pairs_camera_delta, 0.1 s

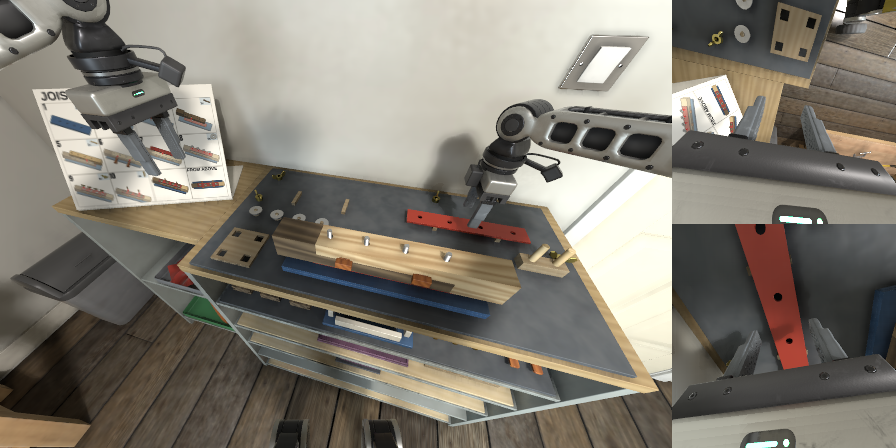R 321 -28 530, 0 71 71, -26 68 -68, 64. L -302 -113 396, 0 71 71, -26 68 -68, 48. Base. Head 0 45. Camera 420, 0 -71 -71

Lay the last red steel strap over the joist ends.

R: position x=+0 y=+3 z=+3 | L: position x=+0 y=+0 z=+0 | base forward=+0 left=+0 turn_left=+0.0
